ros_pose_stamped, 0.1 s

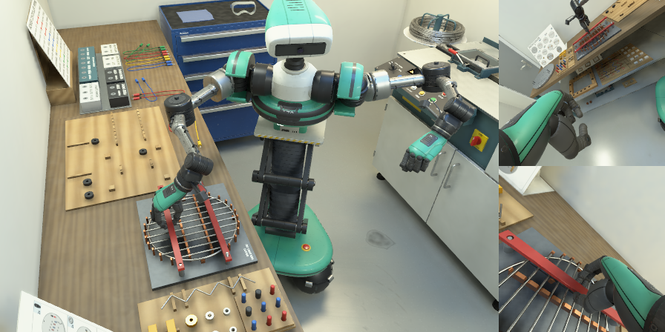R 662 -276 61, -6 -3 -100, 54 -84 0, 13, tips 16 33 124, 24 60 125, 7 60 125, -10 43 56, -22 42 51. L 371 421 164, 1 0 -100, -68 73 -1, 5, tips 18 -32 106, 18 -61 108, 6 -44 74, -10 -41 66, -22 -39 59. Base. Camera 1446 130 965, -76 -16 -63, -22 98 1
right_pose: {position: {x: 0.6625, y: -0.2764, z: 0.0609}, orientation: {x: 0.959, y: 0.280, z: -0.031, w: 0.009}}
right_gripper: {position: 0.0126}
right_thumb: {thumb_x: 0.0156, thumb_y: 0.0326, thumb_z: 0.1241}
right_index: {index_x: 0.0238, index_y: 0.0604, index_z: 0.1253}
right_middle: {middle_x: 0.0071, middle_y: 0.0600, middle_z: 0.1253}
right_ring: {ring_x: -0.0101, ring_y: 0.0430, ring_z: 0.0558}
right_little: {little_x: -0.0220, little_y: 0.0421, little_z: 0.0508}
left_pose: {position: {x: 0.3705, y: 0.4206, z: 0.1635}, orientation: {x: -0.365, y: 0.931, z: -0.003, w: 0.003}}
left_gripper: {position: 0.0051}
left_thumb: {thumb_x: 0.0178, thumb_y: -0.0324, thumb_z: 0.1060}
left_index: {index_x: 0.0182, index_y: -0.0614, index_z: 0.1083}
left_middle: {middle_x: 0.0064, middle_y: -0.0436, middle_z: 0.0740}
left_ring: {ring_x: -0.0095, ring_y: -0.0405, ring_z: 0.0656}
left_little: {little_x: -0.0215, little_y: -0.0394, little_z: 0.0592}
base: {forward: 0.0000, left: 0.0000, turn_left: 0.000}

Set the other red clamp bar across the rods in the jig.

right_pose: {position: {x: 0.6622, y: -0.2755, z: 0.0555}, orientation: {x: 0.959, y: 0.280, z: -0.031, w: 0.009}}
right_gripper: {position: 0.0000}
right_thumb: {thumb_x: 0.0170, thumb_y: 0.0526, thumb_z: 0.1171}
right_index: {index_x: 0.0218, index_y: 0.0505, index_z: 0.1221}
right_middle: {middle_x: 0.0061, middle_y: 0.0501, middle_z: 0.1213}
right_ring: {ring_x: -0.0102, ring_y: 0.0432, ring_z: 0.0557}
right_little: {little_x: -0.0214, little_y: 0.0417, little_z: 0.0511}
left_pose: {position: {x: 0.3705, y: 0.4207, z: 0.1634}, orientation: {x: -0.365, y: 0.931, z: -0.003, w: 0.003}}
left_gripper: {position: 0.0055}
left_thumb: {thumb_x: 0.0179, thumb_y: -0.0317, thumb_z: 0.1065}
left_index: {index_x: 0.0182, index_y: -0.0606, index_z: 0.1083}
left_middle: {middle_x: 0.0064, middle_y: -0.0435, middle_z: 0.0741}
left_ring: {ring_x: -0.0096, ring_y: -0.0402, ring_z: 0.0653}
left_little: {little_x: -0.0211, little_y: -0.0397, little_z: 0.0584}
